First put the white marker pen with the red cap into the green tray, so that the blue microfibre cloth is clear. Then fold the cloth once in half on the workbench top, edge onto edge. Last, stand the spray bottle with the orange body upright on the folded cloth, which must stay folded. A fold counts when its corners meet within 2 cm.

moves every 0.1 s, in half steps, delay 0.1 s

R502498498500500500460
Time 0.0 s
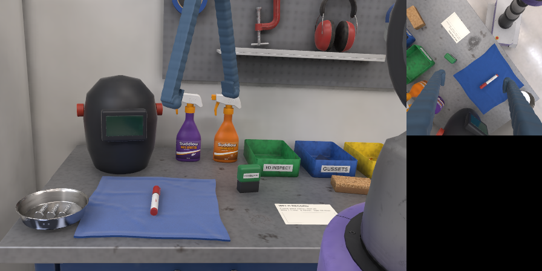C516 R499542472500600500435500424190e529377387

R491496495502508502460
R474496490507522503460
R464496485511532505500
R459496484513534506500
R462496485511534507500
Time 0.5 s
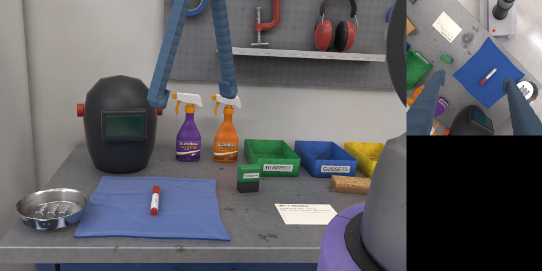C516 R493542470498600506422503437188e528375383

R462496485511534507460
R460498486511534508460
R459496484511534508460
R464496485511534507460
R462496485511534507460
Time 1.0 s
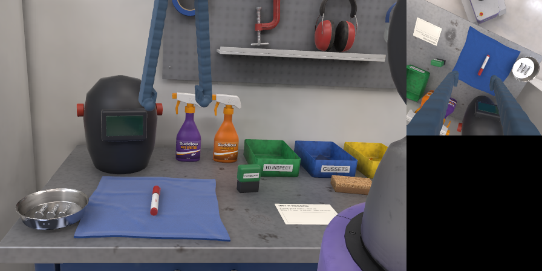C516 R482542466497598519406503466101e525370373

R460496486511534507466
R464496485509532507500
R472498490507524505500
R489498493
R500498498500502502500
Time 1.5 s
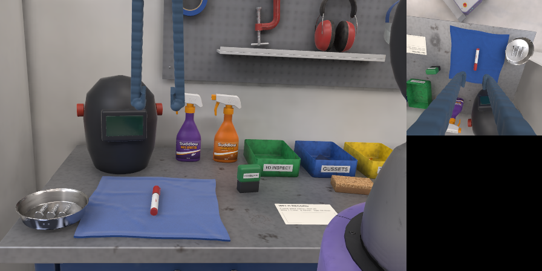C516 R473542462499596528400501493056e519369367

hold
hold
R500500498
R500510500e500514500
R502522500e500528500
